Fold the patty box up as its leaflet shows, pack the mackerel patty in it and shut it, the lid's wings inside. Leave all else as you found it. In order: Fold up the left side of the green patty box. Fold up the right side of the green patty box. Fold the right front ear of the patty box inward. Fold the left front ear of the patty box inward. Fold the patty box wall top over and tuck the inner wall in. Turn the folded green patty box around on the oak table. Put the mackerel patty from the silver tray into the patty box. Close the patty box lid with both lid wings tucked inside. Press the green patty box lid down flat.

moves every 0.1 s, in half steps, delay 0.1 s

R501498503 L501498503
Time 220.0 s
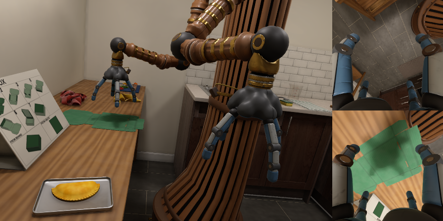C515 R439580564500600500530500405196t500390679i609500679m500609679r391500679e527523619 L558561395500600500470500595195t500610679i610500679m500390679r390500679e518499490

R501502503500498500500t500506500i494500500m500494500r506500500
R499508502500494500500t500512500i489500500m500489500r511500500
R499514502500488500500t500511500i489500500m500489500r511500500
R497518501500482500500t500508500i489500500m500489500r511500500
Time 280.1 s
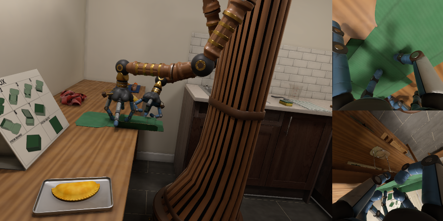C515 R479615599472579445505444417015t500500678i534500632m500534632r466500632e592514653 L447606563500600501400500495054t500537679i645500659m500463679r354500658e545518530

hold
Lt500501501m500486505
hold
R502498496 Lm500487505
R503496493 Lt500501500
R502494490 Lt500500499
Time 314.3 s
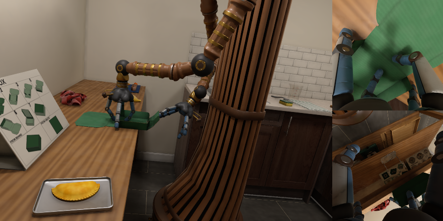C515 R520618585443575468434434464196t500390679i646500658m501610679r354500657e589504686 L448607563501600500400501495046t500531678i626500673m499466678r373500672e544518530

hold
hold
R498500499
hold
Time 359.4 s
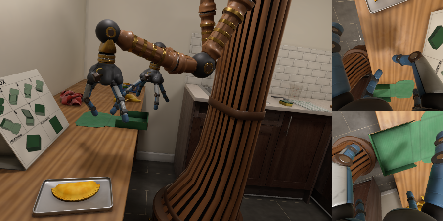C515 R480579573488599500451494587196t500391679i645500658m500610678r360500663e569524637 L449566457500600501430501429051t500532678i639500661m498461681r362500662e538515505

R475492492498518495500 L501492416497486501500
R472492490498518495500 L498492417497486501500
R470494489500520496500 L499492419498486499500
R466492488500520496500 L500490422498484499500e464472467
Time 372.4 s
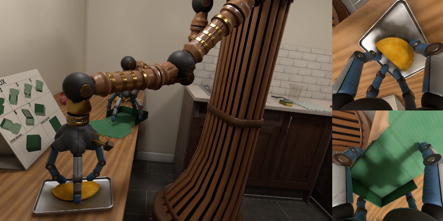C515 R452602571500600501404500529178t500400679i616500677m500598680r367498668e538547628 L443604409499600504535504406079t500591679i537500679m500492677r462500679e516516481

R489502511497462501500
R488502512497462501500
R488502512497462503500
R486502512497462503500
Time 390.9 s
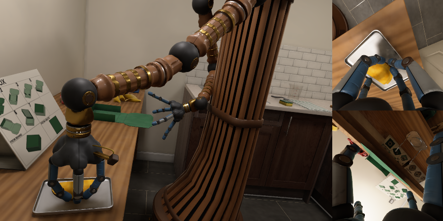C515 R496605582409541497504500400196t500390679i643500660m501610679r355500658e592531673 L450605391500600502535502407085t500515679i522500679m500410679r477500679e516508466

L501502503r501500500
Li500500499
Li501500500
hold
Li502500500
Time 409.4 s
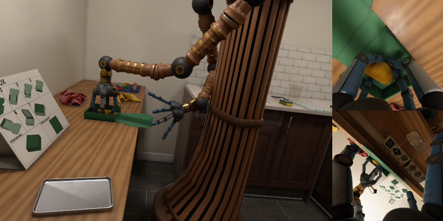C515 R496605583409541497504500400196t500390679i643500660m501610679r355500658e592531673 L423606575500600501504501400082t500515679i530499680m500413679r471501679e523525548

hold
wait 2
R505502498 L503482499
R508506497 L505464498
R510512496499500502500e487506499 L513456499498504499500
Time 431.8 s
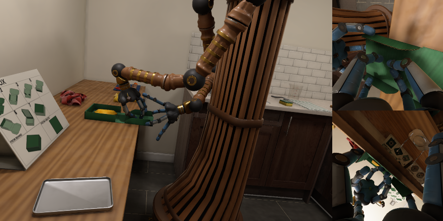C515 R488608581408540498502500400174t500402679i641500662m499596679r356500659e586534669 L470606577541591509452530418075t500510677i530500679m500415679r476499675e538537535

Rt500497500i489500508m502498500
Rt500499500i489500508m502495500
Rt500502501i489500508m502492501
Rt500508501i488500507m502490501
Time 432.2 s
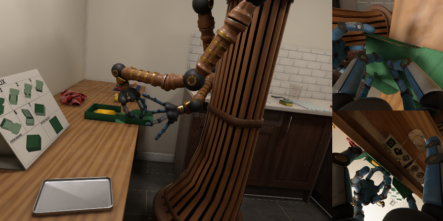C515 R488608581408540498502500400181t500397678i631500669m500597678r356500659e586535669 L470606577541591509452530418075t500510677i530500679m500415679r476499675e538537535

Rt500513501i488500507m501489502
Rt500513501i489500506m501489502
Rt500512500i490500505
hold
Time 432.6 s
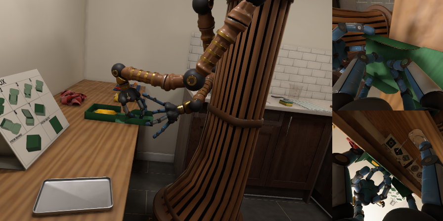C515 R488608581408540498502500400170t500405679i616500678m500594679r356500659e586534669 L470606577541591509452530418075t500510677i530500679m500415679r476499675e538537535

hold
hold
L505504498
L503494497
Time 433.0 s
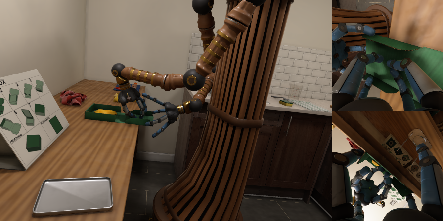C515 R488608581408540498502500400169t500407678i612500680m500594679r356500659e586534670 L470606577541591509452530418076t500511677i530500679m500415679r476500675e538537535

L502484496r495500503
L499474497500500500500r495496503e489496485
L493468497499498502500r497494502e481494464
L503502499500500500500r499498501e502500505
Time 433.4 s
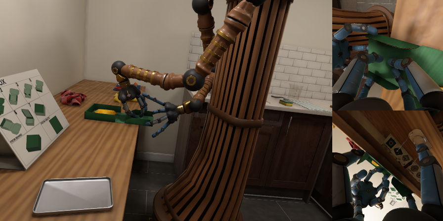C515 R488608581408540498502500400168t500407678i612500680m500595679r356500659e586534670 L469602577541591509452530417080t500515680i530500679m500415679r470500678e538537533

L511518500r500501500
Lr501501500
Lr501501500
hold
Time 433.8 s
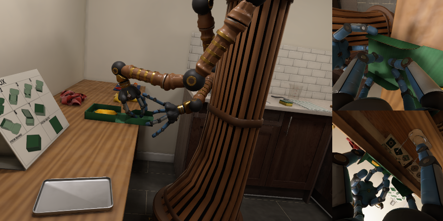C515 R488608581408540498502500400168t500407678i612500680m500595679r356500659e586534670 L470603577541591509452530418080t500515680i530500679m500415679r469499679e538537534

hold
L493486495501498503500e492498488
L487472495501496503500e484496471
L484466491501494503500e476494459
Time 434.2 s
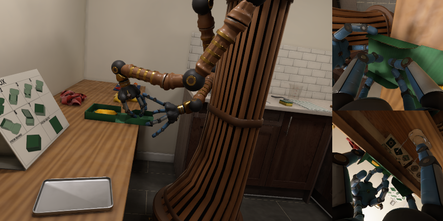C515 R488608581408540498502500400168t500407678i612500680m500595679r356500659e586534670 L468600576540591510453529417080t500515680i530500679m500415679r470500679e537537531

L486468492501494503500e477492458
L482468490500494504500e476490464
L464462483500492506500
L445460475501488509500
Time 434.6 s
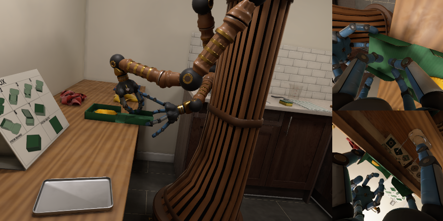C515 R488608581408540498502500400168t500407678i612500680m500595679r356500659e586534670 L464594575537592511455528415080t500515680i530500679m500415679r470500679e533535524

L435472473500484511500
L436488471500480511500
L437496465502480512500
L435496460501478513500
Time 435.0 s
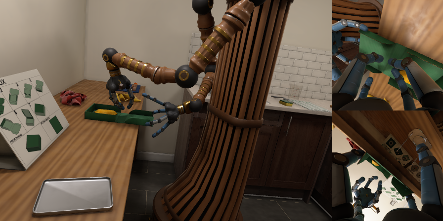C515 R488608581408540498502500400168t500407678i612500680m500595679r356500659e586534670 L447590568527595516466525409080t500515680i530500679m500415679r470500679e526532521

L433498457501478513500
L432498454501478513500
L435496453500478515500
L436496456498480514500
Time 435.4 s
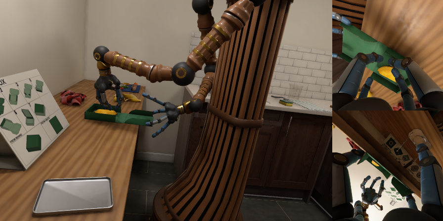C515 R488608581408540498502500400168t500407678i612500680m500595679r356500659e586534670 L434590559517597519478523405080t500515680i530500679m500415679r470500679e523530519

L435496458499480513500
L433498459500478511500
L427504456501482509500
L423512455501484509500
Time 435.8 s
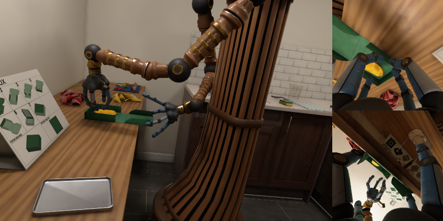C515 R488608581408540498502500400168t500407678i612500680m500595679r356500659e586534670 L416590549505598521492522403080t500515680i530500679m500415679r470500679e515524516

L429520462500484506500
L445526470500486506500
L469528485500490504500
L492530494498496504500
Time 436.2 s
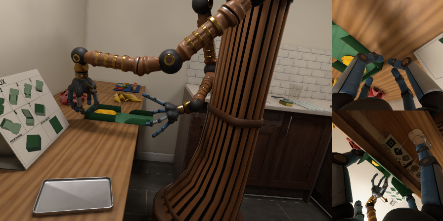C515 R488608581408540498502500400168t500407678i612500680m500595679r356500659e586534670 L404595542501598522501522402080t500515680i530500679m500415679r470500679e507517515

L502518501
hold
hold
L503500499
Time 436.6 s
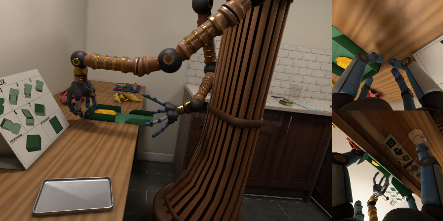C515 R488608581408540498502500400168t500407678i612500680m500595679r356500659e586534670 L403598542500598521502521402080t500515680i530500679m500415679r470500679e506516515

hold
L500502500
L497502503
L497502503
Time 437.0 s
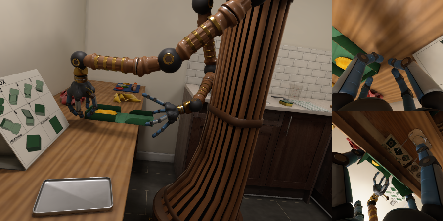C515 R488608581408540498502500400168t500407678i612500680m500595679r356500659e586534670 L403599542500598521502521402080t500515680i530500679m500415679r470500679e506516515

L500502500
L503504499
hold
L502500501
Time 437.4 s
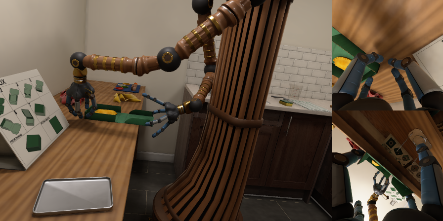C515 R488608581408540498502500400168t500407678i612500680m500595679r356500659e586534670 L402600543500598521501521402080t500515680i530500679m500415679r470500679e505515516

L502502501
L503502499
L503502499
L503502499
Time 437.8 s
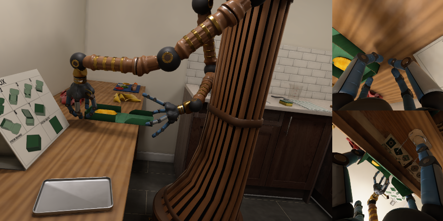C515 R488608581408540498502500400168t500407678i612500680m500595679r356500659e586534670 L402600543500598521501521402080t500515680i530500679m500415679r470500679e505515516

L501502498
L501502498
L503502499
L504504500m499501500
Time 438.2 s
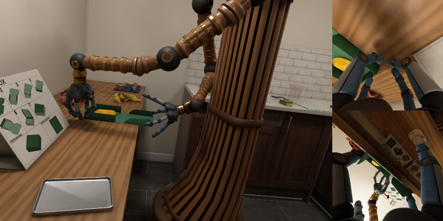C515 R488608581408540498502500400168t500407678i612500680m500595679r356500659e586534670 L402601543500598521501521402080t500515680i530500679m501415679r470500679e504515516

Lm498502500
L504506500m498503500
Lm498504500
L503506499
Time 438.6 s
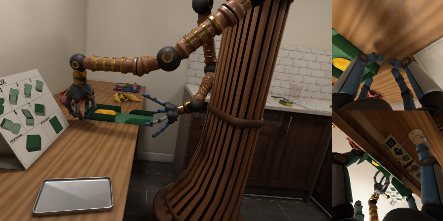C515 R488608581408540498502500400168t500407678i612500680m500595679r356500659e586534670 L402601543499597522501522403081t500515680i530500679m500414678r470500679e504515516

L503508499m498505501
Lm497507502
L503498499498500499500m497506502
Lm497506502
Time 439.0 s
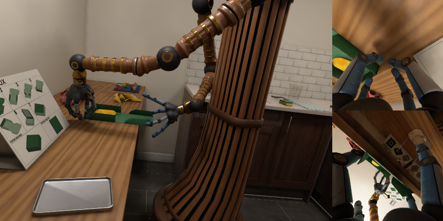C515 R488608581408540498502500400168t500407678i612500680m500595679r356500659e586534669 L402601543500597524501524403080t500515680i530500679m499415679r470500679e504514516

L502500501
hold
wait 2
Rt500497501i504500497m499500500 L504502502496498500500
Rt500500502i498500501m499500501
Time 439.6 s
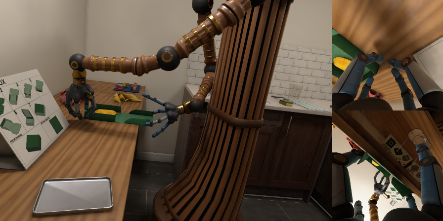C515 R488608581408540498502500400168t500407678i612500680m500595679r356500659e586534670 L402601543500597523501523403078t500515680i530500679m499417679r470500679e504514516

Rt500503502i496500501 Lm498503501
Rt500503502i493500503m500497501 L504502500
Rt500502502i496500501m500492502
Rt500500501i496500501m501490502
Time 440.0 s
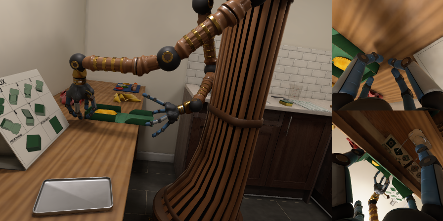C515 R488608581408540498502500400175t500404679i609500681m499599679r356500659e586534669 L402601543499597523501523403078t500515680i530500679m499417680r470500679e504515516

Rt500498500m501489502
hold
hold
hold
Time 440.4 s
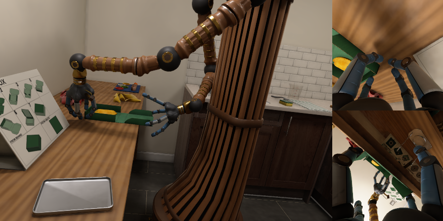C515 R488608581408540498502500400175t500400680i605500682m500594679r356500659e586534670 L402601543499597523502523403078t500515680i530500679m498417680r470500679e504515516

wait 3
R502498501
hold
hold
R499492502 L504504502
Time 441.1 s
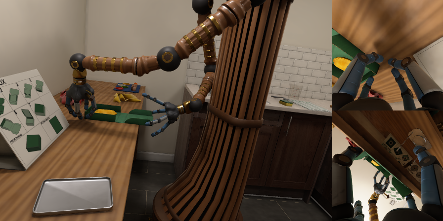C515 R488608581408540497503500400176t500399679i605500682m500594680r356500659e586534670 L402601543499597523502523403078t500515680i530500679m498417680r470500679e504515516

R499484502 L504506500
R497478501
R496472500
R496466500
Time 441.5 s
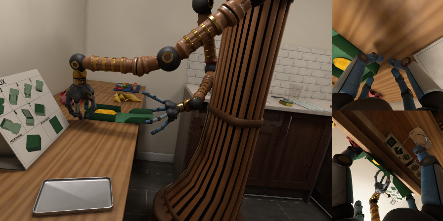C515 R487603581408540497503500400176t500399679i605500682m500594680r356500659e587533671 L402601543499597523502523403079t500515680i530500679m498416680r470500679e504515516

R493462501
R491460501 L504504502
R489460500
R487462499
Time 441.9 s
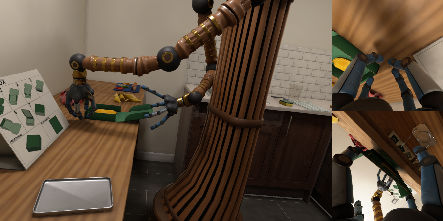C515 R485596581408540497503500400175t500399679i605500682m500594680r356500659e589532672 L402601543499597523502523403078t500515680i530500679m498417680r470500679e504515516

R485464500
R483464499500502500500
R480466500
R478466500501500498500
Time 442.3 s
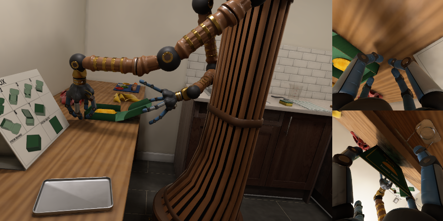C515 R481588581409541498502499400175t500399679i605500682m501593680r356500659e590532673 L402601543499597523502523403078t500515680i530500679m497417680r470500679e504515516

R478466500
R477468499501502498500
R475470498
R473470497501500498500
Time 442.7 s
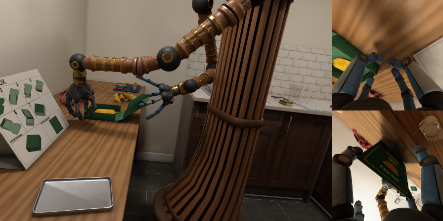C515 R476581581409542498502500400175t500399679i605500682m501593680r356500659e590532672 L402601543499597523502523403078t500515680i530500679m497417680r470500679e504515516

R472470499502500496500
R470472498500500496500
R468474499500500496500
R468476499500500494500
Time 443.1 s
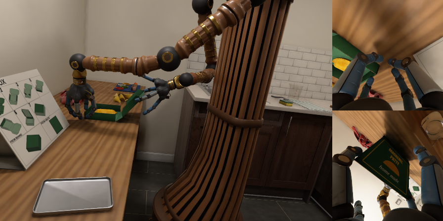C515 R469576581411545498502500400175t500398679i605500682m501593680r356500659e588533670 L402601543499597523502523403078t500515680i530500679m497417680r470500679e504515516

R468478499501500492500
R466480499499500491500
R466482499499500491500
R464482498499500491500
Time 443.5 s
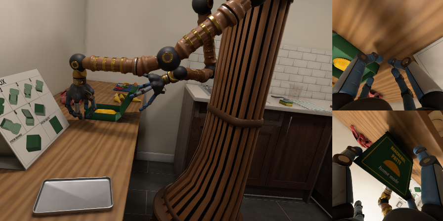C515 R462571581414551498502500400175t500398679i605500682m501593680r356500659e585536667 L402601543499597523502523403078t500515680i530500679m498417680r470500679e504515516

R462484497500500489500
R462486497500500489500
R464486498500500489500
R463488500500500489500
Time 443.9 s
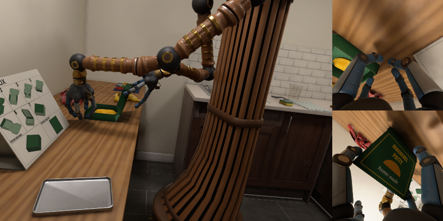C515 R452568580419558498502500400175t500398679i605500682m501593680r356500659e578540660 L402601543499597523502523403078t500515680i530500679m498417680r470500679e504515516

R463492500501500487500
R463496500501500487500
R463496500501500487500
R463498500501500487500
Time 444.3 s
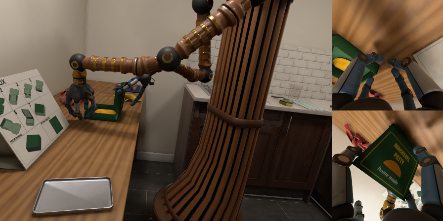C515 R445568580424565498502500400175t500398679i605500682m501593680r356500659e572543654 L402601543499597523502523403078t500515680i530500679m498417680r470500679e504515516

R465500501499500487500
R471500501500500489500
R480498500501500492500
hold
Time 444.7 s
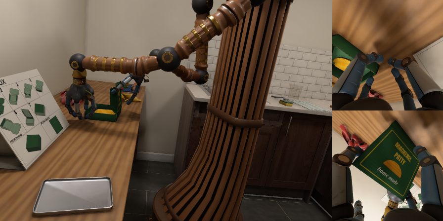C515 R437568580430572499502500400175t500398679i605500682m501593680r356500659e563546647 L402601543499597523502523403079t500515680i530500679m498416680r470500679e505515516

hold
hold
hold
Rt500499499i496500501m499503499
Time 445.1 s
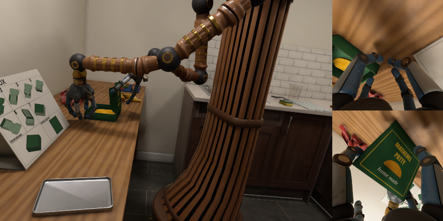C515 R437568580431572498502500400175t500398679i605500682m501593680r356500659e563546646 L402601543499597523502523403079t500515680i530500679m498416680r470500679e505515516

Rt500496498m498505498
Rm497506497
Ri497500500
Rt500499499i497500500m498499499
